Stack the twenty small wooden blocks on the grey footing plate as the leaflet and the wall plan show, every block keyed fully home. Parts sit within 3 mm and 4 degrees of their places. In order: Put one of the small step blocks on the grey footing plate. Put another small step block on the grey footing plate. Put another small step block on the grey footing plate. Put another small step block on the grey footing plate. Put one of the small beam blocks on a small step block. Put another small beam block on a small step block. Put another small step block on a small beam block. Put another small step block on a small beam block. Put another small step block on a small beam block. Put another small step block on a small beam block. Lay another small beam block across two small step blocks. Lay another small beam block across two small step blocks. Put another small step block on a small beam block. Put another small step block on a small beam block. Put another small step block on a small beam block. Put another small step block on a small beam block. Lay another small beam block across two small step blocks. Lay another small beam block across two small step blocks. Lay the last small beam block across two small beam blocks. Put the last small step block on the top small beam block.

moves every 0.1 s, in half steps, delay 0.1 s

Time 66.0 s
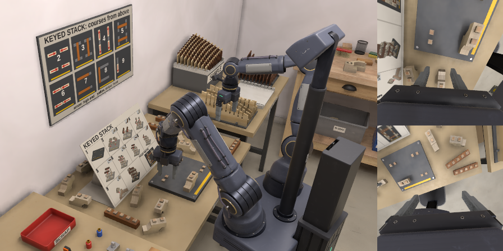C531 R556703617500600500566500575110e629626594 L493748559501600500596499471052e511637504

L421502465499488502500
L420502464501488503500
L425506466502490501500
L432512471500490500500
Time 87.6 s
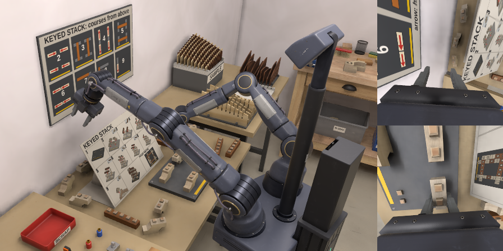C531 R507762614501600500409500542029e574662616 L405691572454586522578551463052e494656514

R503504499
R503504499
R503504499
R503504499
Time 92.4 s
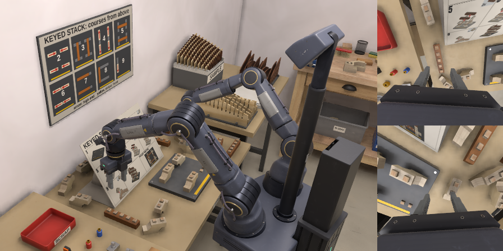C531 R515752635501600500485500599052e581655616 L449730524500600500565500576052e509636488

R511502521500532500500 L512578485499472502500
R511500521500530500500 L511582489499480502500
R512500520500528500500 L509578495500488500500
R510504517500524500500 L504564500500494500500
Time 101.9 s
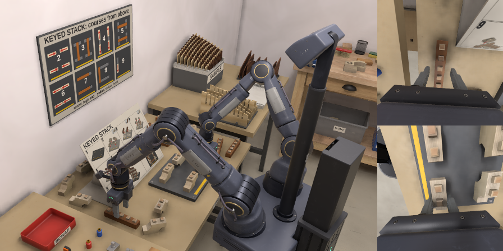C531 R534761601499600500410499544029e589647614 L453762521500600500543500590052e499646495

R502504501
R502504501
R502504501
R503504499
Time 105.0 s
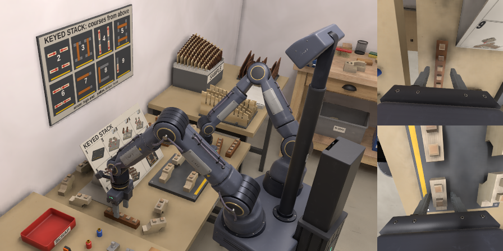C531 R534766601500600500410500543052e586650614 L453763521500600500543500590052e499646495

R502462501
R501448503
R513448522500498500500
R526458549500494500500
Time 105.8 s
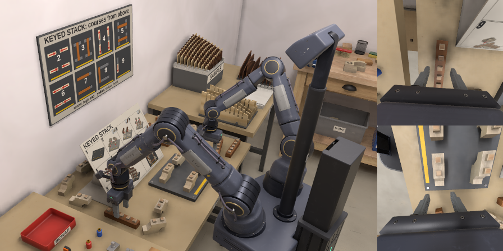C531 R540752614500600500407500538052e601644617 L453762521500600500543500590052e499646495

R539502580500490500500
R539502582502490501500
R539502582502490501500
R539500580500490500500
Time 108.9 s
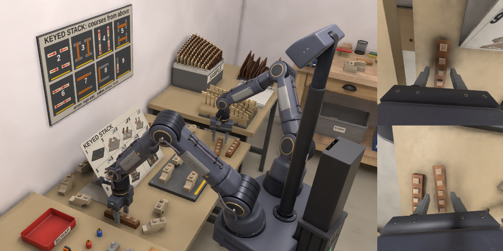C531 R558762653500600501402500522052e614653630 L453769520500600500543500590052e495649496

L503510499
L503510499
L503508499
L500504500
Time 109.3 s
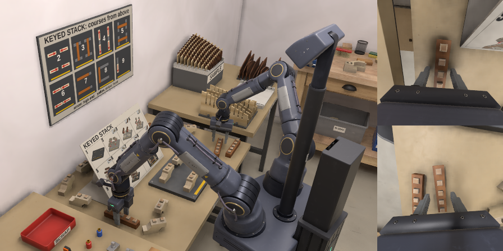C531 R558762653500600501402500522052e614653630 L453771520500600500543500590052e494650497

hold
L503500499
L503500499
hold
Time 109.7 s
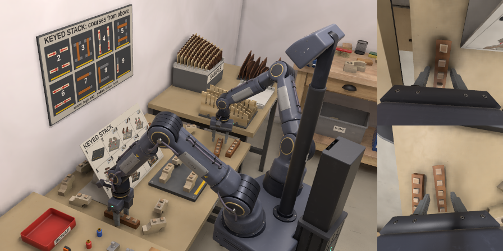C531 R558762653500600501402500522052e614653630 L453773520500600500543500590052e494651497

hold
L503498499500500500460
L503498499500500500460
L501498498500500500460
hold
L500498500500500500460
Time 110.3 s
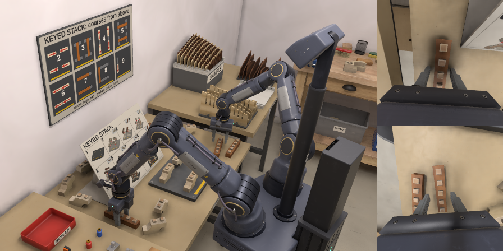C531 R558762653500600501402500522052e614653630 L453773520500600500543500590042e494651497

L502498501500500500471
hold
hold
hold
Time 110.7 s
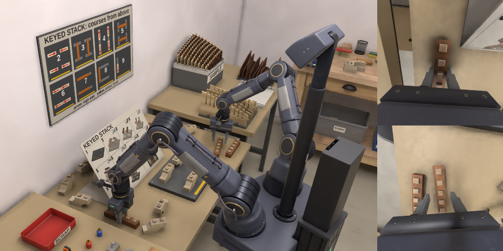C531 R558762653500600501402500522052e614653630 L453773520500600500543500590029e494651497

hold
L501488498
L501472498
L503454499
L504440500
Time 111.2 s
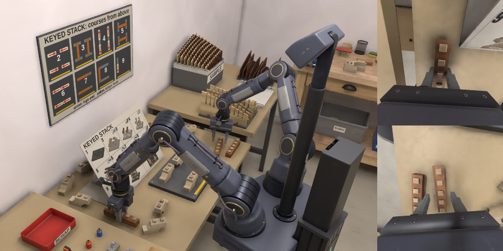C531 R558762653500600501402500522052e614653630 L453769520500600500543500590029e495649496

L504426501
L507416505
L525430523
L544450541
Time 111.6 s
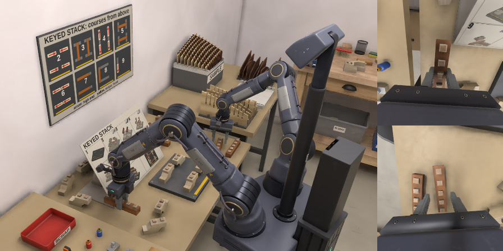C531 R558762653500600501402500522052e614653630 L454753521500600500543500591029e503641492

L558470555
L563486564
L561496563
L559498562
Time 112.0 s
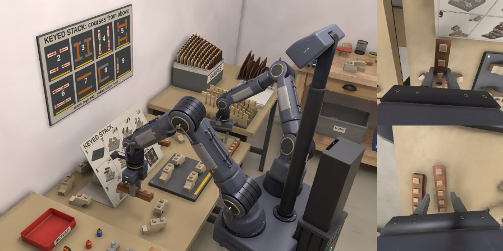C531 R558762653500600501402500522052e614653630 L465747532500600500543500590029e510636495

L562498567
L560498567
L562500565
L562500565
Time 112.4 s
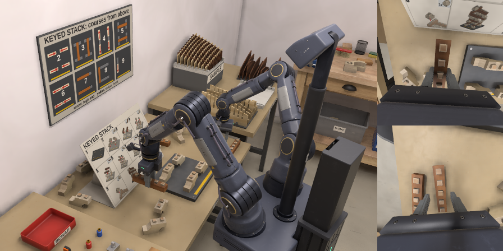C531 R558762653500600501402500522052e614653630 L478747547500600500543500590029e514635502

L561498563
L562498565
L562498567
L560498567
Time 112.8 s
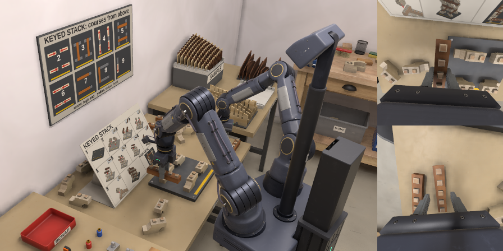C531 R558762653500600501402500522052e614653630 L491747561500600500543500590029e518634511

L556496559
L550496552
L540508541
L526522526
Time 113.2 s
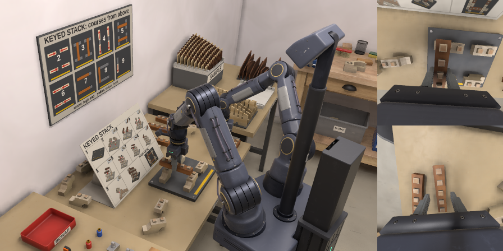C531 R558762653500600501402500522052e614653630 L505747576500600500543500590029e522635520

L513522511
L504516501
L501510498
hold
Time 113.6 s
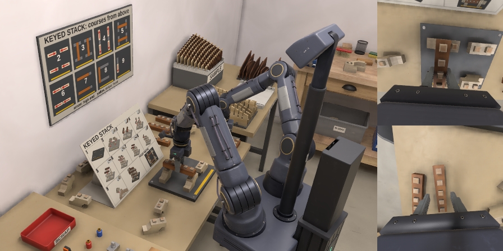C531 R558762653500600501402500522052e614653630 L507752579500600500543500590029e523638525

hold
hold
hold
hold
L499498497
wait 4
L501500496
L501502496
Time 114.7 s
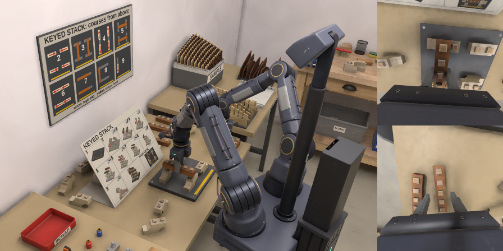C531 R558762653500600501402500522052e614653630 L507752579500600500543500590029e523638525

L501504498
L501504498
L501504498
L501504498
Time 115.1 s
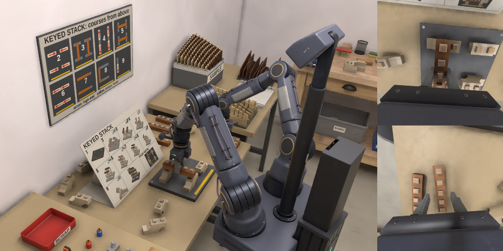C531 R558762653500600501402500522052e614653630 L507753579500600500543500590029e522638526

L501504498
L500504500
L501506498
L501506498
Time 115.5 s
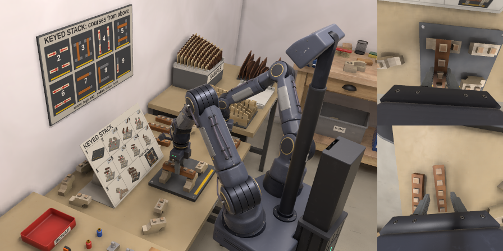C531 R558762653500600501402500522052e614653630 L507754579500600500543500590029e522639526

L499504497
L499502497
L501502498
L501504498
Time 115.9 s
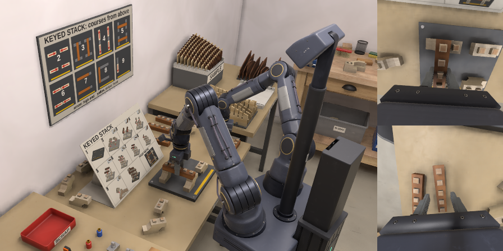C531 R558762653500600501402500522052e614653630 L507756579500600500543500590029e522639527

L501504498
L501504498
L500506500
L501498498
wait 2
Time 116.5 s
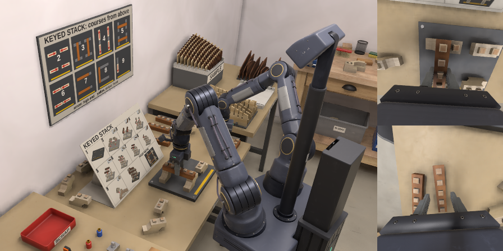C531 R558762653500600501402500522052e614653630 L507756579500600500543500590029e522640527

hold
hold
hold
L500502500
hold
L501504498
L501506498
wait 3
L501498498
hold
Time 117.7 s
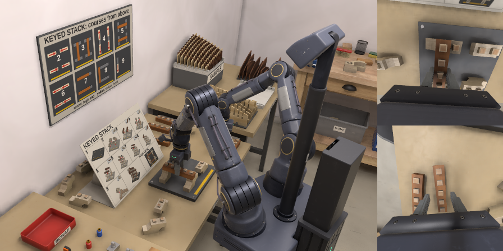C531 R558762653500600501402500522052e614653630 L507756579500600500543500590029e522640527

hold
hold
L501500498500500500521
hold
hold
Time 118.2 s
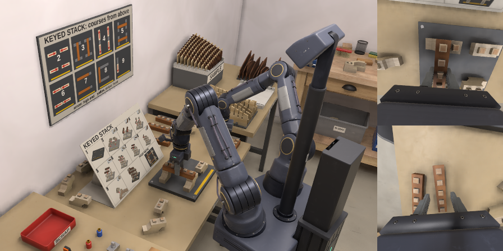C531 R558762653500600501402500522052e614653630 L507756579500600500543500590029e522640527

hold
hold
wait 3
L501494498
L501484498
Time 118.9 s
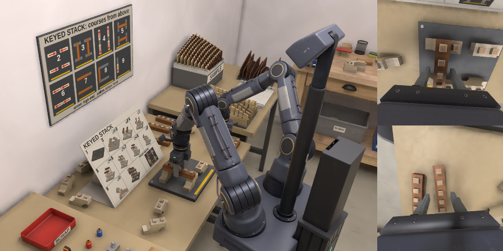C531 R558762653500600501402500522052e614653630 L507756579500600500543500590050e522640528

L500472496
L495454490
L489448472500498500500
L480458443500494500500
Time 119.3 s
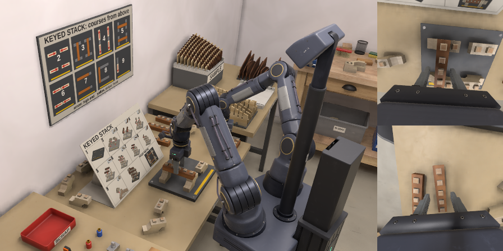C531 R558762653500600501402500522052e614653630 L507750578500600500543500590050e523637524

L470474419498494499500
L464482411500494500500
L468488412500494500500
L468490412498492499500
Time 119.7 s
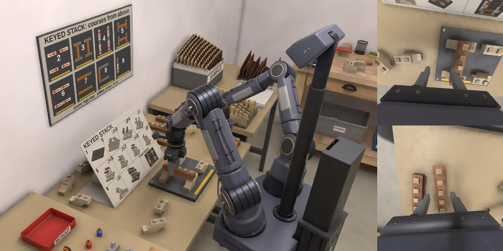C531 R558762653500600501402500522052e614653630 L501743563500600500539500592050e523631510

L466490411498492499500
L466490411500494500500
L468490412500494500500
L467492410500494500500
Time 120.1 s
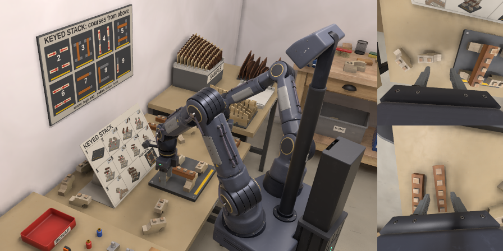C531 R558762653500600501402500522052e614653630 L493741544501600500534500594050e523628496

L464492413500494500500
L464492413498492499500
L464492411498492499500
L466490411500494500500
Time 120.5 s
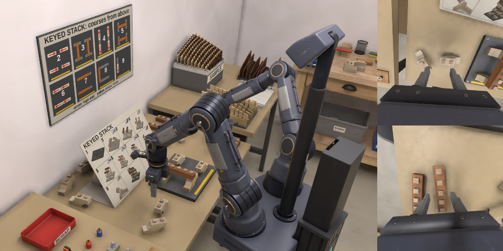C531 R558762653500600501402500522052e614653630 L486740527501600500530500595050e525627484

L467490414499494502500
L470492417499494502500
L473492427500494500500
L478492442498494499500
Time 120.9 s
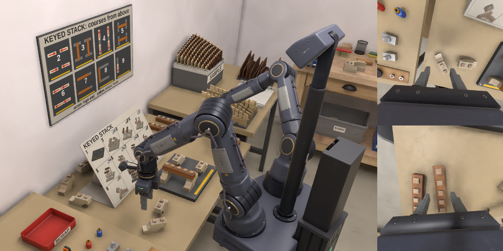C531 R558762653500600501402500522052e614653630 L479738508501600500525500597050e528627477

L482494454
L486496469499498502500
L495498481
L497498490
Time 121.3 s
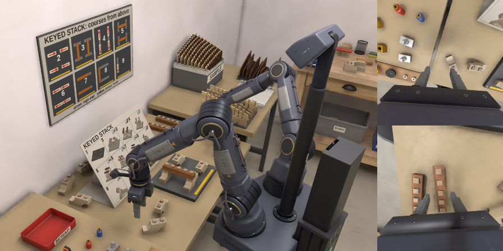C531 R558762653500600501402500522052e614653630 L474737496501600500522500598050e529627475

hold
hold
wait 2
L502500501
L504500501
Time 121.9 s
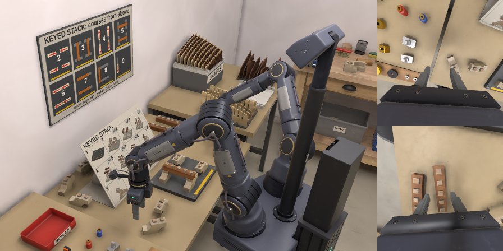C531 R558762653500600501402500522052e614653630 L473737495500600500521500598050e529627474

hold
hold
hold
R501502498
R500504500
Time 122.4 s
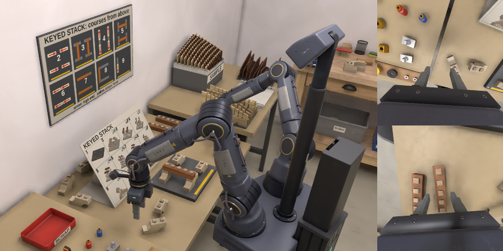C531 R558762653500600501402500522052e614653630 L473737495500600500521500598050e529627475

R500506500
R500510500
R501510498
R501508498499500502500
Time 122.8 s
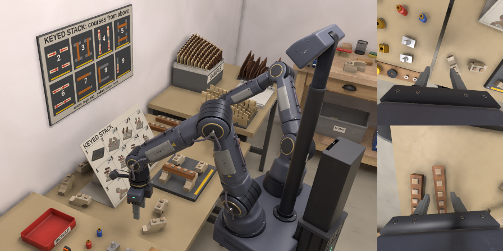C531 R558763653500600501402500522052e613654630 L473737495500600500521500598050e529627475

R501508498
R501510498
R501510498
R501510498
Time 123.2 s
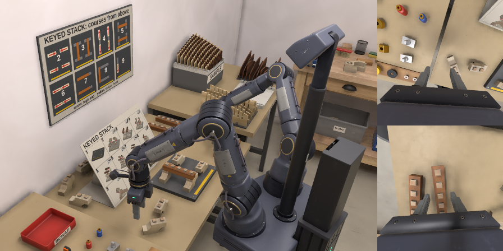C531 R558766653500600500402500522052e613655631 L473737495500600500521500598050e529627475

R503510499
R503510499
R503510499
R501510498
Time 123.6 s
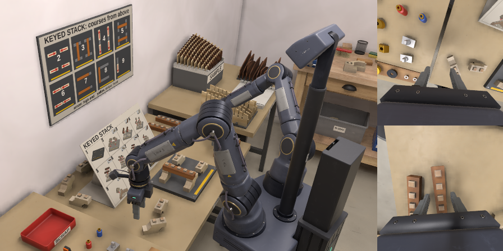C531 R558768653500600500402500522052e612657632 L473737495500600500521500598050e529627475

R501510498
R501512498
R501510498
R502506501
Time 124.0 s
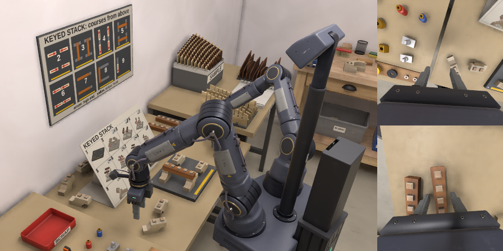C531 R558771653500600500402500522052e611658633 L473737495500600500521500598050e529627475

R502504501500500500500
hold
hold
hold
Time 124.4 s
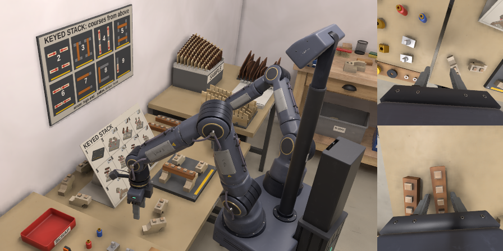C531 R558773653500600500402500522052e610659633 L473737495500600500521500598050e529627475

hold
R500498500500500500460
R500498500500500500460
R501498498500500500460
hold
R503498499500500500460
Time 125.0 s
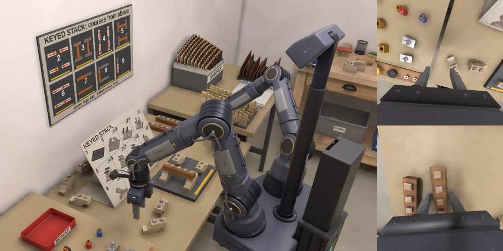C531 R557772653500600500402500522047e610659633 L473737495500600500521500598050e529627475

R503498499500500500468
hold
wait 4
R500486500
R502472501
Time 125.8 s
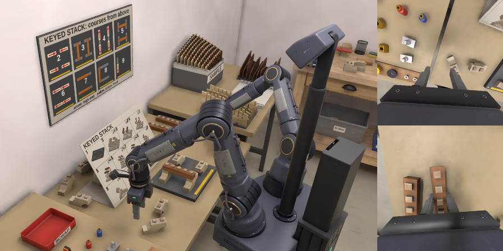C531 R558772653500600500402500522029e610659633 L473737495500600500521500598050e529627475

R503454499
R503440497
R501418496500502500500
R498410493500506500500
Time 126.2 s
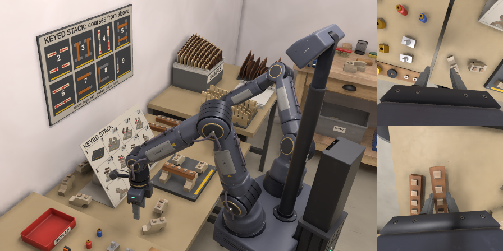C531 R558765653500600500403500522029e613654630 L473737495500600500521500598050e529627474

R490428483500516500500
R479454472500526500500
R474476468498532499500
R476492469498534499500
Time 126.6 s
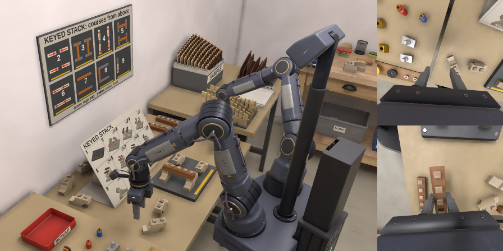C531 R556749650500600500405500531029e616646624 L473737495500600500521500598050e529627475

R476498467500536500500
R476500467500536500500
R475498466500534500500
R475498466500534500500
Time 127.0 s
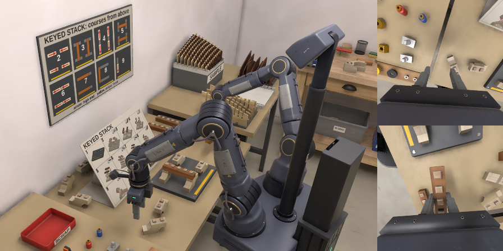C531 R550747644500600500416500554029e611645621 L473737495500600500521500598050e529627475

R474498468500534500500
R476498469500534500500
R475498466500536500500
R475498466499536502500
